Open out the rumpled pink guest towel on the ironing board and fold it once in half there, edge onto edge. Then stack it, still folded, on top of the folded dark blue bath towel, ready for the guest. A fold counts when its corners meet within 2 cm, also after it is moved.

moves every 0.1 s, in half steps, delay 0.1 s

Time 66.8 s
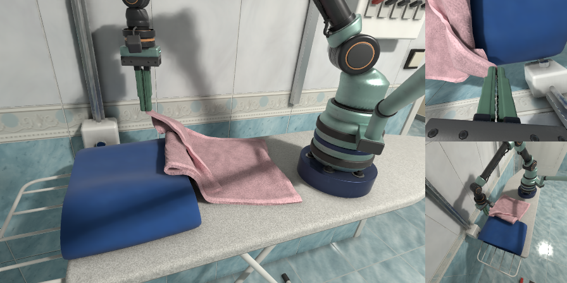C528 R458560395501600500400501500002

R438532483500520503500
R448532485500516503500
R460526489501512501500
R479516493501508501500
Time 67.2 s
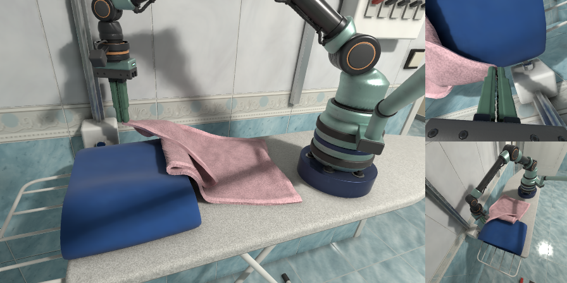C528 R446567392501600500401501513002

hold
hold
R500500500500500500500
hold
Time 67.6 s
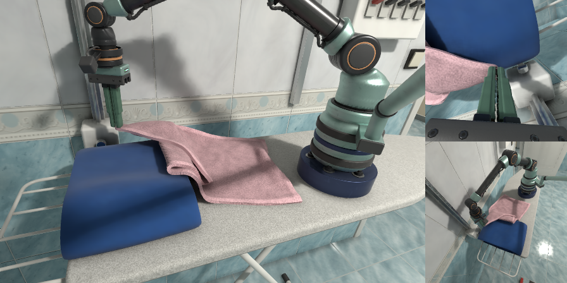C528 R445568391500600500401500515002

hold
R496506501500502500500
R492512500500504500500
R490516499500506500500
R492516497500504500517
hold
